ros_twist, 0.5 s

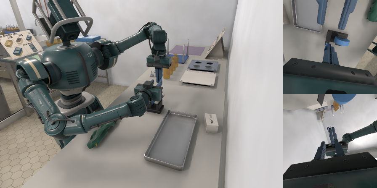R 493 137 1082, -26 96 0, -96 -26 0, 29. L 459 208 1062, 0 0 -100, -96 -26 0, 2. Base. Camera 933 -485 1440, -57 67 -48, 77 63 -5

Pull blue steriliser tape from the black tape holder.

right_twist: {linear: {x: -0.008, y: 0.042, z: -0.020}, angular: {x: 0.00, y: 0.00, z: 0.00}}
right_gripper: {position: 0.016}
left_twist: {linear: {x: 0.000, y: 0.000, z: 0.000}, angular: {x: 0.00, y: 0.00, z: 0.00}}
left_gripper: {position: 0.003}
cmd_vel: {linear: {x: 0.000, y: 0.000}, angular: {z: 0.000}}
